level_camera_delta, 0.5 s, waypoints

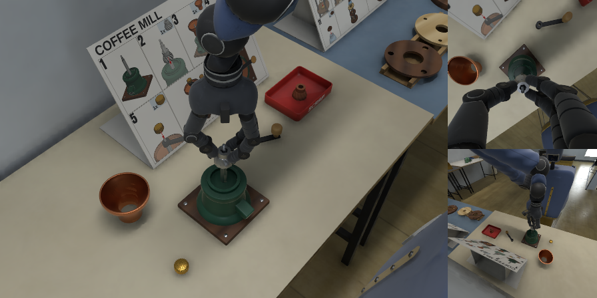R 0 684 571, 0 100 0, 100 0 6, 13, tips 0 -20 176, 15 15 177, -15 16 178. Camera 873, 0 77 64, 100 0 0

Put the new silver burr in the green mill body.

R500506500500500500487t500508497i500495498m500493497
